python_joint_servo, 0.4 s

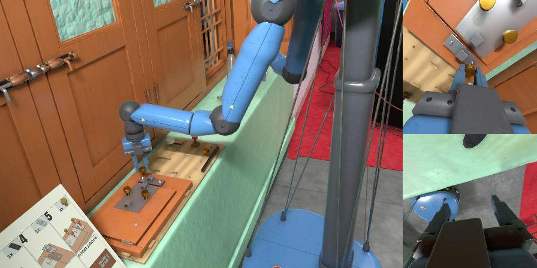R joints 42 9 103 0 -112 -41, 380 -481 133, 0 0 -100, 0 -100 0, 94. L joints 14 18 83 0 -101 117, 531 325 89, 0 -1 -100, 76 65 -1, 23. Torso joints 662. Base. Camera -230 1166 791, 45 -76 -47, -88 -47 -9
right.servo_j([0.727, 0.151, 1.800, 0.001, -1.950, -0.724])
right.gripper.move(0.094)
left.servo_j([0.240, 0.309, 1.445, 0.005, -1.760, 2.043])
left.gripper.move(0.023)
torso.move(0.662)
base.move(0.000, 0.000, 0.000)

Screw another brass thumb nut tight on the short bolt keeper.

left.servo_j([0.250, 0.320, 1.425, 0.001, -1.743, 2.073])
left.gripper.move(0.000)
